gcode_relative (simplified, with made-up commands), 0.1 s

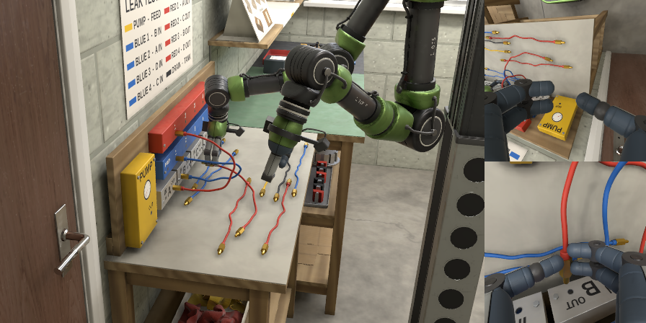R 583 -99 921, 3 33 -94, -4 94 33, 4, tips 0 -10 126, 12 11 131, -12 12 130. L 330 380 1143, 23 -38 -90, 17 92 -34, 24, tips 0 21 129, 12 -20 130, -12 -20 130. Base. Camera 184 1411 1614, 18 -90 -40, -98 -21 2

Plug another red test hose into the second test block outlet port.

T1 G91 G1 X6.4 Y2.0 Z-3.2 A0.0 B-0.2 C0.4 S0.0
T2 G91 G1 X0.0 Y0.0 Z0.0 A0.0 B0.0 C0.0 S24.1
